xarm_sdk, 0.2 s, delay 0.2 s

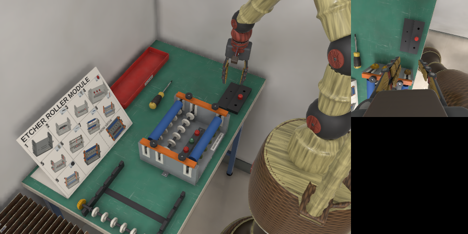R 412 -262 184, 0 -1 -100, -97 -24 0, 56. Base. Camera 95 818 1232, 31 -57 -76, -88 -48 0
arm.set_servo_cartesian([412.0, -262.3, 183.7, 179.9, -0.3, -76.4])
arm.set_gripper_position(359)
base.move(0.0, 0.0, 0.0)

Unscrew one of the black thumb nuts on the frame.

arm.set_servo_cartesian([415.3, -241.1, 183.2, 179.8, -0.3, -93.8])
base.move(0.2, 0.0, 0.0)
